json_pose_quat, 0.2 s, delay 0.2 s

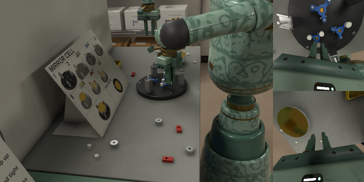R 381 -335 158, 0 0 -100, 95 -32 0, 22. L 336 39 56, 0 0 -100, -73 -68 0, 13. Base. Camera 492 1087 587, -1 -88 -48, -100 5 -8
{"right": {"position": [0.381, -0.335, 0.158], "rotation": [0.001, -0.811, -0.585, 0.000], "gripper": 0.022}, "left": {"position": [0.336, 0.039, 0.056], "rotation": [0.000, 0.918, -0.397, -0.001], "gripper": 0.013}, "base": [0.000, 0.000, 0.000]}

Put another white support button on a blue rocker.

{"right": {"rotation": [0.000, -0.811, -0.585, -0.001]}, "left": {"position": [0.337, 0.039, 0.055], "rotation": [0.000, 0.918, -0.397, 0.000], "gripper": 0.028}}
